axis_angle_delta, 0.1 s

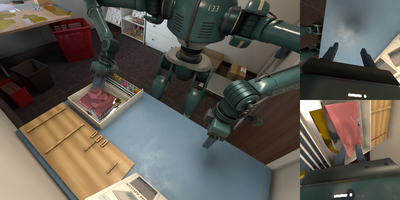R 444 -315 861, 52 -10 -85, 84 -15 53, 30. L 482 227 921, 0 0 -100, 100 -1 0, 70. Base. Camera 820 120 1371, -63 -25 -74, -45 89 8

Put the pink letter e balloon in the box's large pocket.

right position: -0.8 -0.1 3.0; rotation: 0.35 0.86 -0.37 0.2; gripper: 6.0
